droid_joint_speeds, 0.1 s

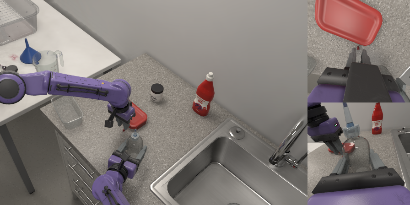R joints 101 38 48 110 -40 60 113, 618 -87 75, 91 37 -17, 38 -93 0, 60. L joints 105 -8 39 41 -22 -77 68, 668 36 48, 16 3 -99, 19 -98 0, 19. Torso joints 780. Camera 175 -523 975, 52 44 -73, 71 -70 8

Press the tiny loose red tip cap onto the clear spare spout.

[0.00, 0.00, 0.00, 0.00, 0.00, 0.00, 0.00, 0.47, -0.01, -0.01, 0.00, -0.01, 0.00, -0.01, 0.00, 0.80, 0.000]
